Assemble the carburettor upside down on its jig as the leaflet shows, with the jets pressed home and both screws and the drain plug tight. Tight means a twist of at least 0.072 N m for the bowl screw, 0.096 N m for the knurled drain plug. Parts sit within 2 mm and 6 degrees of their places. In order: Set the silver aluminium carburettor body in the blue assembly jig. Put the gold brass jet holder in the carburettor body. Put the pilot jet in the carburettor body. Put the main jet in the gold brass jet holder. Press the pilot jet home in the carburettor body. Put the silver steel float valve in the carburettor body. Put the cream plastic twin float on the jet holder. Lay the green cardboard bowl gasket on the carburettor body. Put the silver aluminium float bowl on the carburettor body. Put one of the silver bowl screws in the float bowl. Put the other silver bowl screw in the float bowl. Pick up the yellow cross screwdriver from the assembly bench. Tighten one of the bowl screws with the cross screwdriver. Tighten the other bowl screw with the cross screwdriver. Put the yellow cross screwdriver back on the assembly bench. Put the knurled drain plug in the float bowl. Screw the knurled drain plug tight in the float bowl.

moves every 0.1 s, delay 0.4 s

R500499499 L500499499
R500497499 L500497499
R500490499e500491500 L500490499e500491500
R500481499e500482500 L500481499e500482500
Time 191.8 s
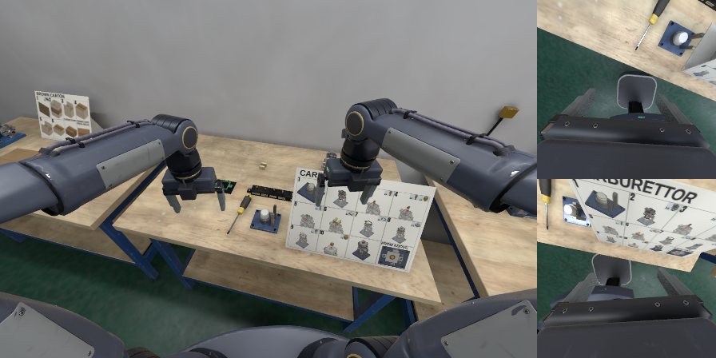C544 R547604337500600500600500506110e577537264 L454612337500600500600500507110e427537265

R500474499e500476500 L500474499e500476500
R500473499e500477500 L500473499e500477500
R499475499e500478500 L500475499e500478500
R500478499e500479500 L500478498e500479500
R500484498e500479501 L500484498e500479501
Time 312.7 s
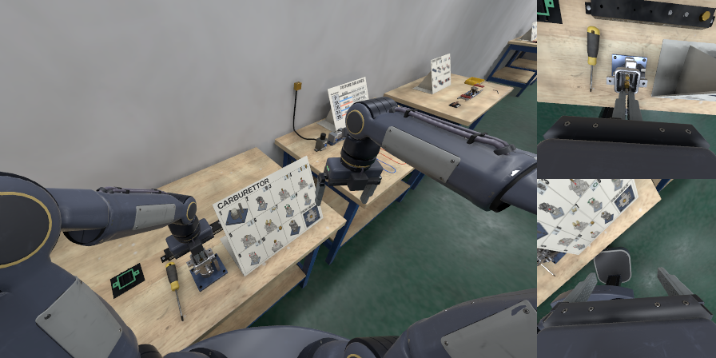C544 R547603337500600500600500506110e577537264 L447653324500600500580500560003e438536272

hold
hold
hold
hold
hold
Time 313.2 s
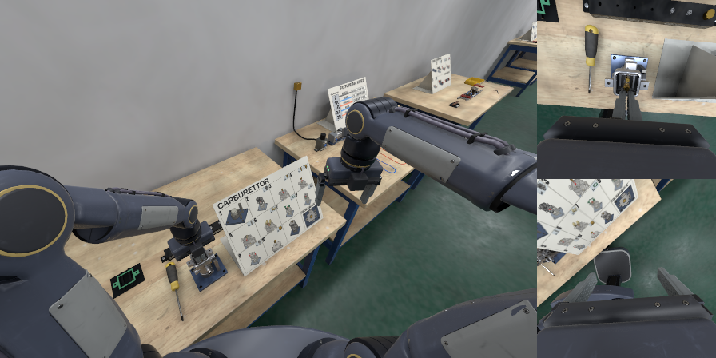C544 R547603337500600500600500506110e577537264 L447656324500600500580500560003e439537274

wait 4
L500500499
L500501499
hold
L500501499
L500501499
L500502499
L500502499
hold
hold
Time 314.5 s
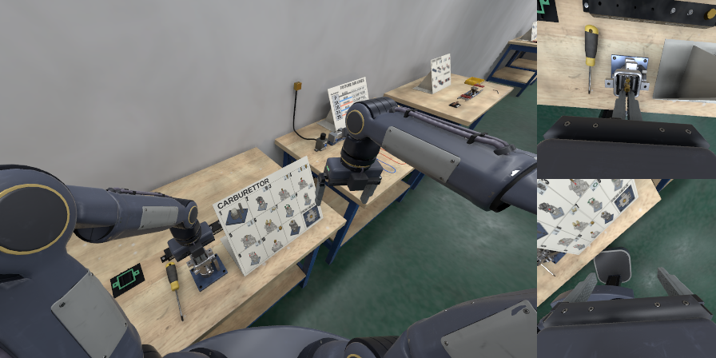C544 R547603337500600500600500506110e577537264 L447657324500600500580500560003e439537275

L500500499
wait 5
L500500499500500500514
L500500499500500500506
hold
hold
hold
hold
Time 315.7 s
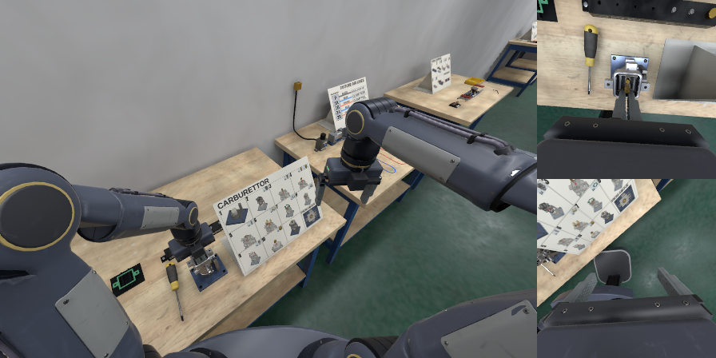C544 R547603337500600500600500506110e577537265 L447657324500600500580500560003e439537276

hold
hold
L499495499500500500521
L499490499
L499484501
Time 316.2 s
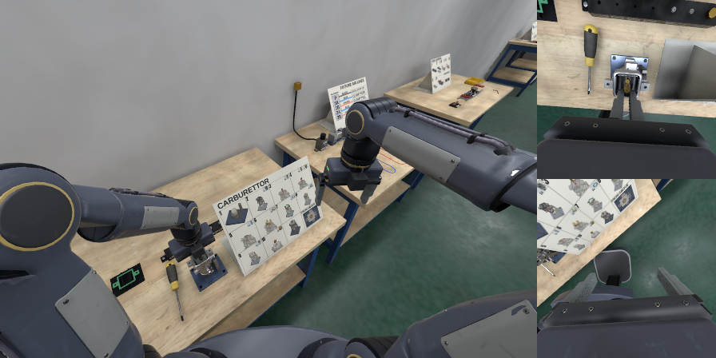C544 R547603337500600500600500506110e577537265 L447657324500600500580500560009e439537276

L498481503
L494485509
L490491513
L489496513
L491497510
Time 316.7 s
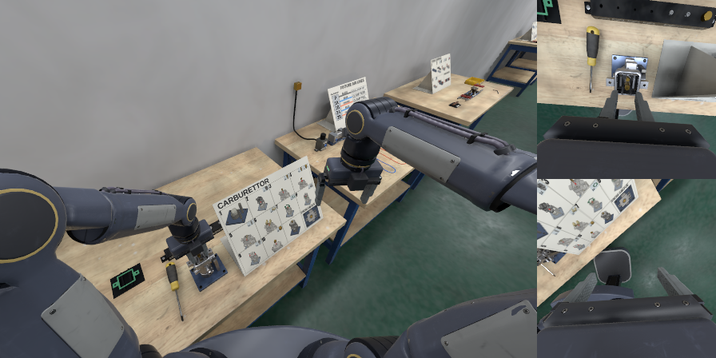C544 R547603337500600500600500506110e577537264 L446653324500600500580500560030e438537273

L494498506
L497499504
hold
hold
hold
